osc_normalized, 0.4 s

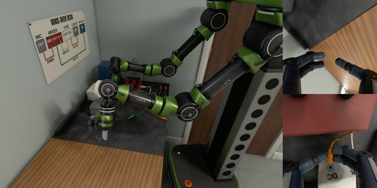R 681 -260 37, 15 14 -98, 18 97 17, 6, tips 0 -12 128, 12 11 130, -12 12 129. L 731 234 123, 48 -13 -86, -47 79 -39, 24, tips 0 21 129, 12 -20 131, -12 -20 131. Base. Camera 571 785 688, -7 -84 -54, -100 7 2

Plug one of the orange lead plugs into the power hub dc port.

[0.059, -0.017, 0.010, -0.009, -0.015, -0.041, 1.00, 0.000, 0.000, 0.000, 0.000, 0.000, 0.000, 0.000, 0.000, 0.000, 0.000, 0.000, 0.000, 0.000, 0.000, 0.000, 0.63, 0.000, 0.000, 0.000, 0.000, 0.000, 0.000, 0.000, 0.000, 0.000, 0.000, 0.000, 0.000]
